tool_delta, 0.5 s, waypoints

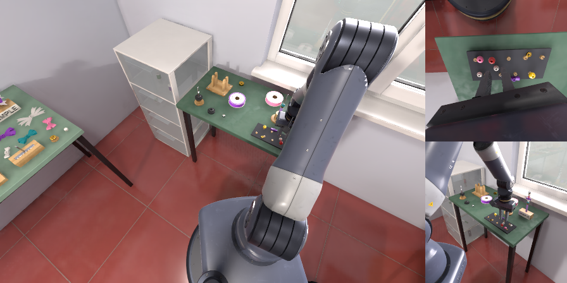R 317 703 476, 0 100 0, -96 0 30, 23. Base. Camera 755, 0 85 53, 100 0 0

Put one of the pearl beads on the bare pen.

R499499530 B500500500
